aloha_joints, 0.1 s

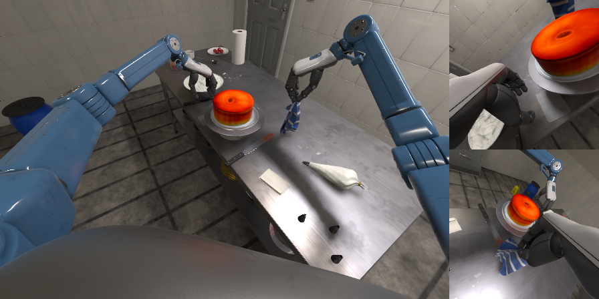R joints 70 21 -40 64 82 -94 -51, 868 -128 227, -1 -1 -100, 9 100 -1, 0, tips 22 62 174, 29 80 178, 6 76 177, -18 73 173, -40 76 155. L joints 75 37 -64 54 95 -67 -43, 948 332 132, 0 0 -100, -61 79 0, 60, tips 21 -26 177, 30 -107 178, 6 -107 178, -18 -108 172, -39 -110 155. Torso joints 381. Camera 138 20 652, 65 16 -75, 23 -97 0
[1.310, 0.645, -1.125, 0.938, 1.663, -1.173, -0.756, 0.44, 0.021, -0.026, 0.177, 0.030, -0.107, 0.178, 0.006, -0.107, 0.178, -0.018, -0.108, 0.172, -0.039, -0.110, 0.155, 1.221, 0.364, -0.699, 1.119, 1.430, -1.647, -0.890, 0.00, 0.022, 0.062, 0.174, 0.029, 0.080, 0.178, 0.006, 0.076, 0.177, -0.018, 0.073, 0.173, -0.040, 0.076, 0.155, 0.381]

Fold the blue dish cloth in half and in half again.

[1.310, 0.645, -1.125, 0.939, 1.663, -1.173, -0.755, 0.44, 0.021, -0.026, 0.177, 0.030, -0.107, 0.178, 0.006, -0.108, 0.178, -0.018, -0.108, 0.172, -0.039, -0.110, 0.155, 1.224, 0.355, -0.700, 1.120, 1.425, -1.641, -0.883, 0.00, 0.024, 0.077, 0.167, 0.028, 0.066, 0.173, 0.006, 0.072, 0.175, -0.018, 0.073, 0.173, -0.039, 0.076, 0.155, 0.381]
